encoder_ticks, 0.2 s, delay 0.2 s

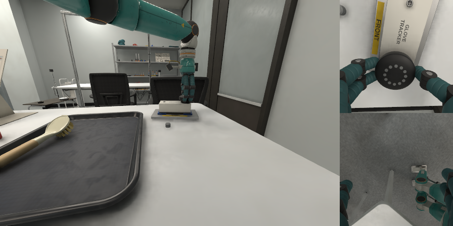R joints 103 142 -64 132 -60 90 23, 270 -440 962, 0 0 -100, -100 7 0, 126, tips 0 -75 146, 12 74 147, -12 74 147. L joints 117 46 -83 51 -82 87 61, 675 188 834, 0 1 -100, 87 50 0, 48, tips 0 32 145, 12 -33 146, -12 -33 146. Torso joints 356. Base. Head 24 17. Camera 177 38 923, 87 39 -30, 41 -91 0
3218,3664,1324,3551,1366,3072,2306,126,0,-75,146,12,74,147,-12,74,147,3382,2568,1103,2633,1117,3042,2744,48,0,32,145,12,-33,146,-12,-33,146,356,0,0,2048,2322,2244

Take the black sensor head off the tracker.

3218,3664,1324,3551,1366,3072,2306,126,0,-75,146,12,74,147,-12,74,147,3383,2566,1102,2630,1118,3043,2785,34,0,5,135,12,-12,141,-12,-10,140,356,0,0,2048,2322,2244
